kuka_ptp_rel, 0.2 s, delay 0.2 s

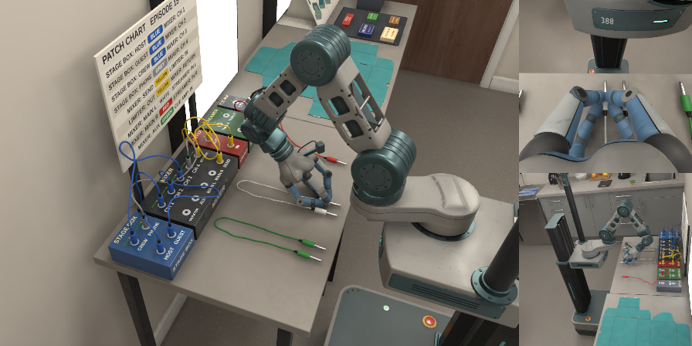R joints -20 29 32 124 18 67 -68, 341 -18 874, -71 -1 -71, 49 71 -50, 9, tips 0 -10 157, 9 0 157, 0 18 156, -19 0 156. Torso joints 590. Base. Camera 215 845 1758, 24 -69 -68, -94 -35 2

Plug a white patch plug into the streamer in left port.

PTP_REL {A1 0.24, A2 -0.51, A3 -1.64, A4 0.23, A5 0.67, A6 1.42, A7 -0.59}
GRIP(0.0)
